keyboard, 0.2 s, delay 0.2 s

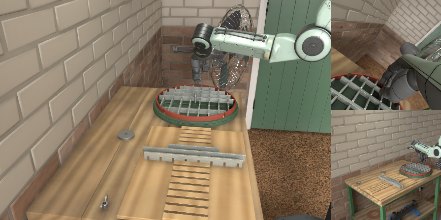R 131 442 1190, 2 99 13, 14 -13 98, 8, tips 19 42 149, 30 70 150, 8 69 150, -13 49 79. Base. Camera 514, 0 44 90, 100 1 0

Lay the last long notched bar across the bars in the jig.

> a5 r6 s39 k2 q4
